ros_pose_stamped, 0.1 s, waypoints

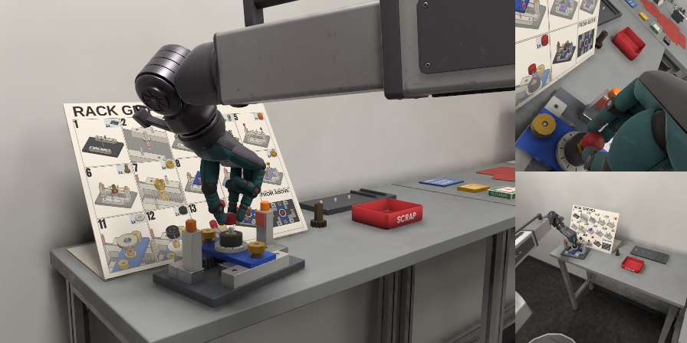R 700 29 101, 3 -3 -100, 6 -100 3, 13, tips 15 32 122, 24 61 122, 6 60 123, -7 29 64, -17 31 57. Camera 165 490 280, 71 -69 -16, -70 -72 -1
pose: {position: {x: 0.7003, y: 0.0294, z: 0.1007}, orientation: {x: 0.999, y: 0.028, z: 0.014, w: 0.016}}
gripper: {position: 0.0130}
thumb: {thumb_x: 0.0152, thumb_y: 0.0323, thumb_z: 0.1217}
index: {index_x: 0.0238, index_y: 0.0607, index_z: 0.1225}
middle: {middle_x: 0.0056, middle_y: 0.0599, middle_z: 0.1232}
ring: {ring_x: -0.0074, ring_y: 0.0287, ring_z: 0.0643}
little: {little_x: -0.0168, little_y: 0.0311, little_z: 0.0568}

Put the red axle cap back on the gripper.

pose: {position: {x: 0.6997, y: 0.0244, z: 0.0960}, orientation: {x: 0.997, y: 0.031, z: 0.012, w: -0.064}}
gripper: {position: 0.0007}
thumb: {thumb_x: 0.0164, thumb_y: 0.0474, thumb_z: 0.1161}
index: {index_x: 0.0220, index_y: 0.0545, index_z: 0.1206}
middle: {middle_x: 0.0054, middle_y: 0.0503, middle_z: 0.1189}
ring: {ring_x: -0.0077, ring_y: 0.0290, ring_z: 0.0630}
little: {little_x: -0.0163, little_y: 0.0312, little_z: 0.0576}
